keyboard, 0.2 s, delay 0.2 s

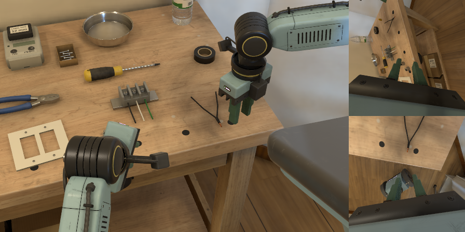R 160 711 724, 0 100 0, 74 0 67, 30. L -72 671 568, 17 72 67, -27 69 -68, 30. Camera 813, 1 71 71, 100 -2 0

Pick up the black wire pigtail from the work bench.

R> a10 f12 w21 e6 L> d8 f1 w22 i11 q2 l3
